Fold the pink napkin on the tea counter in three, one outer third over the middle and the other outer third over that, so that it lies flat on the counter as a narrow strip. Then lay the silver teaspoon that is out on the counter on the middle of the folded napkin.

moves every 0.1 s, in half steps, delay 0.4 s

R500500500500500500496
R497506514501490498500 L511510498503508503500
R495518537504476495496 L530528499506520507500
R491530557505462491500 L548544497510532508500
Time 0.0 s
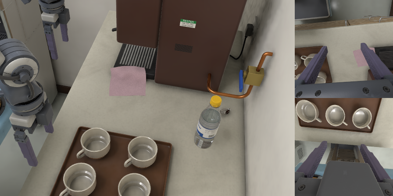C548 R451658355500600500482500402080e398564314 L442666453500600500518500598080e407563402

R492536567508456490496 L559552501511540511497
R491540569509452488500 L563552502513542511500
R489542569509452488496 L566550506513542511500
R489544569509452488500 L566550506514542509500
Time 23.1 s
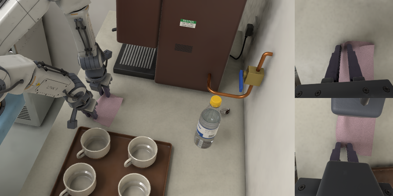C548 R466723431513593535595499469015e427614364 L475723457511595529595499469014e452591428

R508502497 L510502495500500500495
R508502497499500502500 L508502497500500500500
L505500498499500502500
R503500499
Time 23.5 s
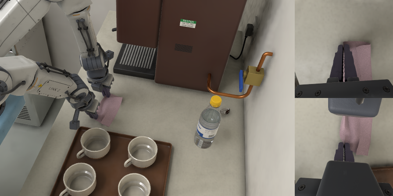C548 R468723430513593536595499469002e428615364 L477723457511595529595499469002e452592427

R501496498 L502496501
R501492498 L504492501
R503484497 L506484502
R506478496 L506478502
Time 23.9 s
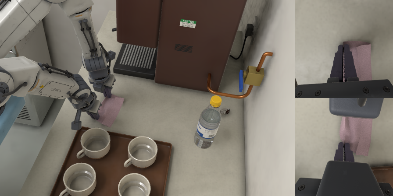C548 R469723430512593536595500469002e428615363 L478723456510595529595500469002e453592426

R506476496 L506476500
R504482495 L504482500
L503490499
hold
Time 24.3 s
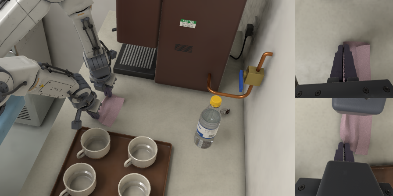C548 R470721430512593535595500469002e428614363 L479721457509595529595500469002e453591426

hold
hold
R503496499503500510500 L504494501503500508500
R505490498506500517500 L506490500507500515500
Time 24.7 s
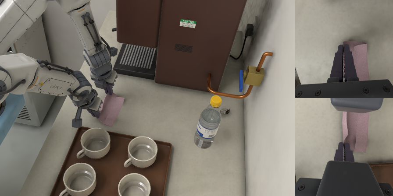C548 R470718429512593535595500469002e428612362 L479718457509595529595500469002e451589424

R508486497508500524500 L509486499508500524500
R510484495510500530500 L511486498510500531500
R515482495512500537500 L517484496511500538500
R522484493516500542500 L521486491514500544500
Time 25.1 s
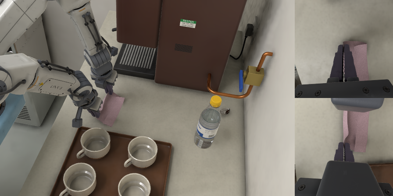C548 R470718429510593536595502469002e429612362 L480718457508595530595502469002e451589424

R524488492517500547500 L524490488515500546500
R524496492515500544500 L524496488514500544500
R522502491513498539500 L521504489511500538500
R515510493509498527500 L515510493509500527500
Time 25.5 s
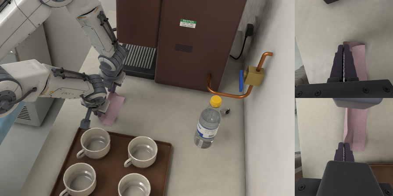C548 R472716428494591541593520469002e434615359 L482716457491593536593520470002e455591420

R508516497 L508516497
R503522499 L503522499
R497524501501500503500 L497524501
R499524502 L497524501
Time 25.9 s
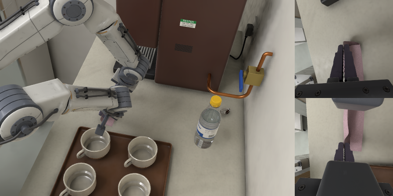C548 R476715427473583548585544472002e443626354 L485715455470586542586544472002e464599415

R500522500 L500522500
R500516500 L500516500
hold
R500504500
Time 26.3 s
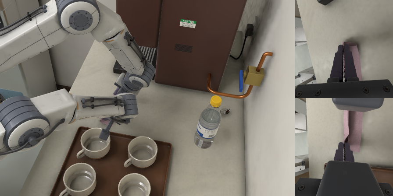C548 R477718427469581549584548473002e445633353 L486718455467584544584548473002e468604414

hold
L500500500499500502500
hold
hold
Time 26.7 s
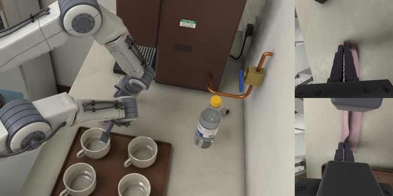C548 R477721427469581549583548473002e446636354 L486721455467584544584548473002e469606415

hold
R496496500500500500512 L495496502500500500512
R490492503500500500514 L492494503500500500514
R493492502 L493496502
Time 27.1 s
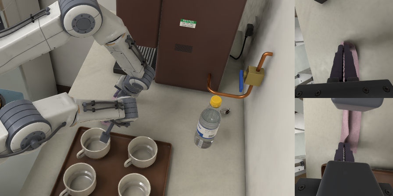C548 R477721427469581549583548473002e446636354 L486721455466584543583548473002e469606415

L496496500
R500496500 L498496499
hold
hold
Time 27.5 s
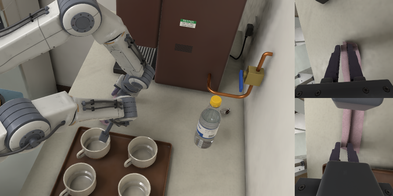C548 R476720427469581549583548473016e446635354 L485720455466584543583548473016e469606415

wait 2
R504496500495500485500 L504496500495500485500
R510492497490500470503 L510492497490500470503
R512490496486500458500 L511490498486500456500
R513492494485500454500 L515492495485500454500
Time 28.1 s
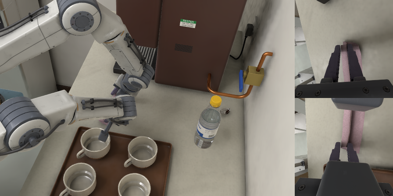C548 R476720427469581549583548473016e445634354 L485720455466584543583548473016e468605415

R515498493484500451500 L515496495486500452497
R517498494484500451497 L517498494485500454500
R520500493485500454500 L522500493485500454500
R524500492486500456500 L525502490485500456500
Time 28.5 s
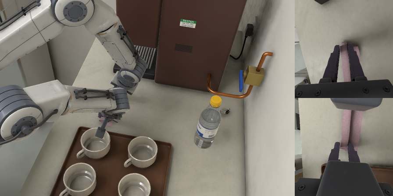C548 R477719427482588545590533471019e443627355 L486719455480590539590533471019e465600416

R527500491490500469500 L526502488488500470500
R529500492496500483500 L526502486
R529504492500502500500 L527504491500500500503
R526506493503502508503 L527504491503500508500
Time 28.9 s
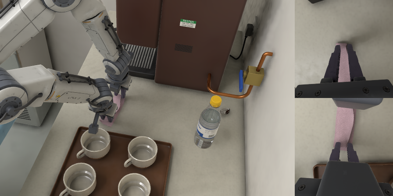C548 R480719425506593537595506469016e436618358 L490719454504595532595506469016e458593419

R517504496503500510500 L517504494
hold
L503500499499500502500
hold
